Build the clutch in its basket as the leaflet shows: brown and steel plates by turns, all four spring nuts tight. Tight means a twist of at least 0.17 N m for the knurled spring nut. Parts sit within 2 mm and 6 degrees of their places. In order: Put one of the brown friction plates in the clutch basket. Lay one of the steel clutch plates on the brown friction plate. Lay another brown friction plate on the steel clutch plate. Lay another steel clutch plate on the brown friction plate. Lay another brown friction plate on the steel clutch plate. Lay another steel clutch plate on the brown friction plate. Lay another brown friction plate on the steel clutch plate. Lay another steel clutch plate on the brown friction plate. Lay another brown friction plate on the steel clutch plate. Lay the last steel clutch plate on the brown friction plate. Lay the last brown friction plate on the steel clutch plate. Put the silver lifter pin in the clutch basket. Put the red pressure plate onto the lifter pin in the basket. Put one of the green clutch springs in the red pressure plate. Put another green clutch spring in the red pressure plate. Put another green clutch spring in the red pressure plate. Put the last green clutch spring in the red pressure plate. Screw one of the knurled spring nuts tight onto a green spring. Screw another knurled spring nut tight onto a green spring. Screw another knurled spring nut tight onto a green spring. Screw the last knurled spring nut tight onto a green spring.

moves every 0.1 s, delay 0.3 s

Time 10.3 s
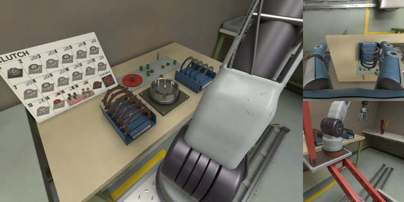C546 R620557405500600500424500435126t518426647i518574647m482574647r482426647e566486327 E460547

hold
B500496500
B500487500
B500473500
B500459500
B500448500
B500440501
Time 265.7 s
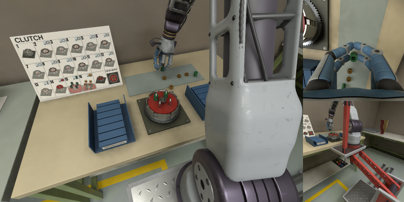C549 R516600397479597488450500586000t518495646i518507646m482516646r482485646e538484324 E481549

R495494447499485500500
R496498446500484500500
R498499446500484500500
R497499446499485500500
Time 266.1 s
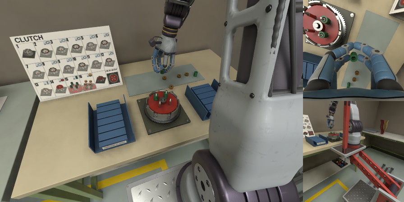C549 R515592379481597485436500577000t518495646i518507646m482516646r482485646e538477312 E481549

R497499448499486500500
R496500450499486500500
R497501456499487500500
R498501466499490500500
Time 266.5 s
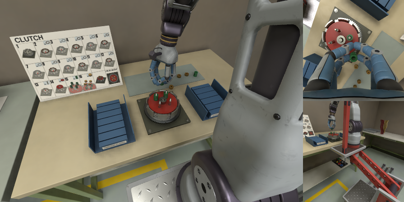C549 R513592354486597481420500560000t518495646i518507646m482516646r482485646e538470293 E481549

R499501478499494500500
R499500489500497500500
R499500496
hold
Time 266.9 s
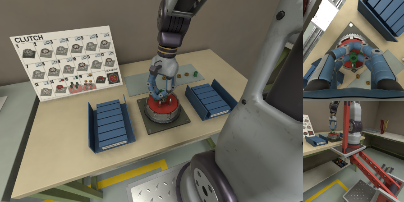C549 R513592338489597479411500546000t518495646i518507646m482516646r482485646e540467284 E481549

R499501500499500500500
hold
R500500500
hold
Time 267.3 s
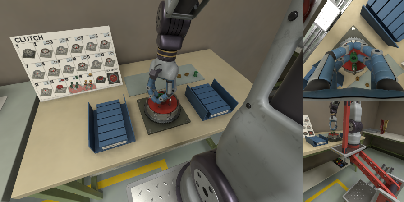C549 R512592336489597479410500545000t518495646i518507646m482516646r482485646e540467283 E481549

hold
hold
R500502500
R500505500
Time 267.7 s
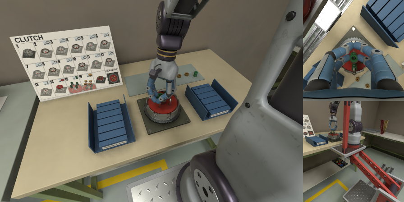C549 R512592336489597478410500545000t518495646i518507646m482516646r482485646e540467283 E481549

R500509500
R500512500
R500515501
R500516501
R500515501
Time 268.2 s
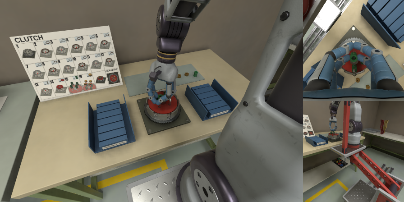C549 R512595336489597478410500545000t518495646i518507646m482516646r482485646e539468285 E481549

R500514500
R500512500
R500510499
Rt500501498i500495497m500492497r500508497
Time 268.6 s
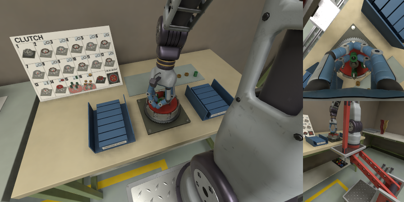C549 R512601337489597478410500545000t518495646i518507646m482516646r482485646e538469290 E481549

Rt500491500i500506499m500500499r500500499
Rt500484501i500514501m500506501r500494501
Rt500485501i500515501r500494500
Rm500506501r500494501
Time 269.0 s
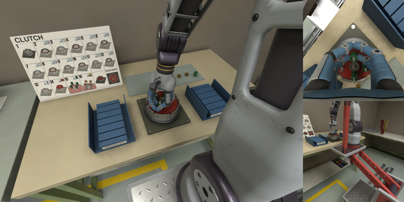C549 R512604336489597478410500545000t518493645i518507645m482516646r482484646e537470293 E481549

Rm500503500r500497500
Rm500501500r500499500
hold
hold
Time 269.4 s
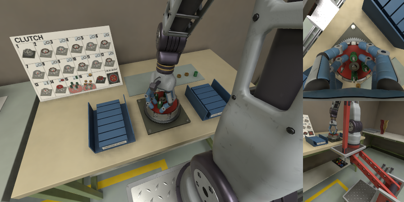C549 R512604336489597478410500545028t518478646i518522646m482522647r482478647e537470293 E481549

R500493500
R501486501t500498500i500502500m500502500r500498500
R505481506500498500500t500497500i500503500m500503500r500497500
R511481514500495500500
R520486525500491500500
R529493535500488500500
